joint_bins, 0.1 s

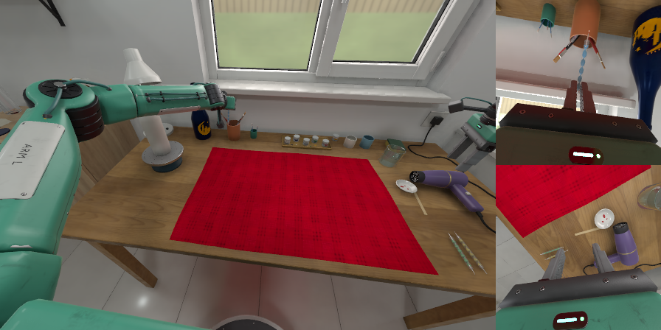R joints 111 66 -101 79 97 -99 -61, 606 -547 978, 0 0 -100, 96 -27 0, 50. L joints 105 27 -116 69 56 -36 -114, 910 203 972, 86 -4 -52, 5 100 1, 7. Torso joints 509. Camera 139 10 1307, 74 10 -66, 13 -99 0

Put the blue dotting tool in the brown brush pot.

128 128 128 128 128 128 128 117 128 128 128 128 128 128 128 0 128
